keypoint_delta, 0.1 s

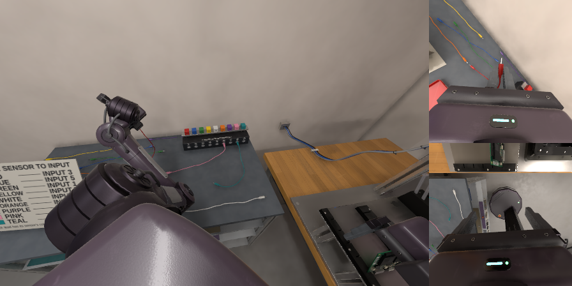R 300 346 14, 0 100 0, 24 0 -97, 110. L -348 379 490, -39 70 60, 60 -30 74, 11. Base. Head 42 45. Camera 1513, 0 71 70, 100 0 0

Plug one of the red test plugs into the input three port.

R500500500 L535515499507511490517503508 B500500500
